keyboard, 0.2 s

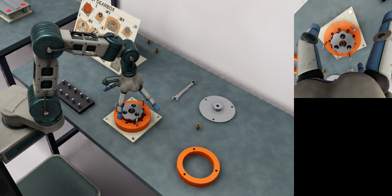R -66 982 928, 0 100 0, 45 0 89, 160, tips 0 -92 158, 124 0 138, 0 92 157, -124 0 138. Base. Camera 1966, 0 72 69, 100 0 0

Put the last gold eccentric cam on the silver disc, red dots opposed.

> a16 r1 w12 q1 x18 thumb 0 8 0 middle 0 -5 0
